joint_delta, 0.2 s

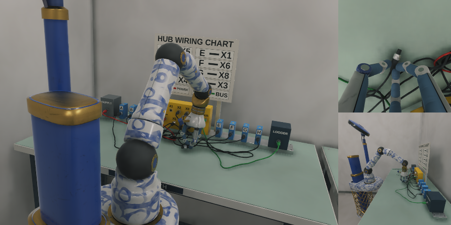R joints -15 35 -11 90 15 61 -45, 543 90 32, -9 10 -99, 74 68 0, 7, tips 0 -16 146, 6 8 143, -6 7 144. Torso joints 472. Base. Camera -485 -437 545, 81 51 -31, 55 -83 6

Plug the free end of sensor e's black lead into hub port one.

R499481498485494533508493t500515492i488489491m514489489
